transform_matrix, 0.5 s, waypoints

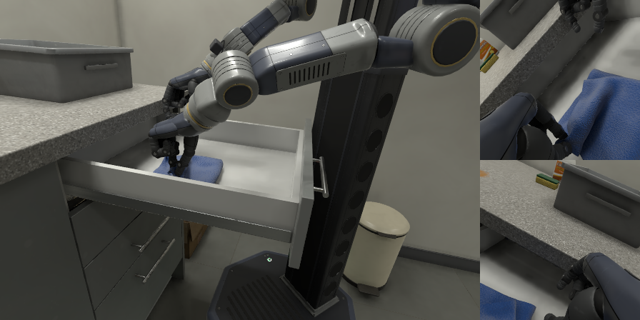R 278 -233 880, 27 16 -95, 77 -63 11, 23, tips 15 21 125, 15 73 125, 6 43 74, -10 40 66, -22 39 60. L 347 -59 821, 10 -8 -99, -48 87 -11, 0, tips 15 -36 124, 17 -52 126, 7 -45 63, -10 -42 56, -22 -42 51. Camera 495 420 1067, -49 -77 -41, -85 52 7
right matrix: 0.584 0.766 0.270 0.278 0.756 -0.634 0.164 -0.233 0.297 0.109 -0.949 0.880; gripper: 0.023; thumb: 0.015 0.021 0.125; index: 0.015 0.073 0.125; middle: 0.006 0.043 0.074; ring: -0.010 0.040 0.066; little: -0.022 0.039 0.060
left matrix: -0.873 -0.479 0.096 0.347 -0.486 0.871 -0.076 -0.059 -0.048 -0.113 -0.992 0.821; gripper: 0.000; thumb: 0.015 -0.036 0.124; index: 0.017 -0.052 0.126; middle: 0.007 -0.045 0.063; ring: -0.010 -0.042 0.056; little: -0.022 -0.042 0.051

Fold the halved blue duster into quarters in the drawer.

right matrix: 0.584 0.766 0.271 0.278 0.756 -0.634 0.164 -0.233 0.297 0.109 -0.949 0.880; thumb: 0.015 0.020 0.124; middle: 0.006 0.044 0.074; little: -0.021 0.039 0.060
left matrix: -0.865 -0.479 0.147 0.355 -0.497 0.859 -0.125 -0.070 -0.066 -0.182 -0.981 0.824; thumb: 0.021 -0.078 0.101; index: 0.026 -0.011 0.098; ring: -0.010 -0.043 0.056; little: -0.021 -0.041 0.051
